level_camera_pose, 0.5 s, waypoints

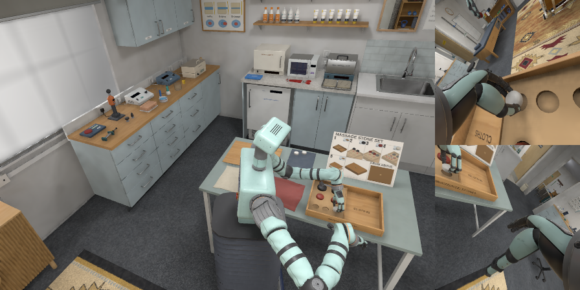R 545 1108 708, 0 100 0, 96 0 26, 81, tips 13 -10 103, 18 89 104, 3 90 105. L 625 1233 1058, 0 100 -1, -19 1 98, 26, tips 13 -18 104, 18 -57 105, 3 -57 105. Base. Camera 1296, -4 57 82, 100 6 0
R636777427500600500596500526081t500500500i500500500m500500500 L656808514500600499481501598026t500500500i500500500m500500500 B500500500

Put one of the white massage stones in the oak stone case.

L657813514500600500481500598012t502483496i499511497m501505498
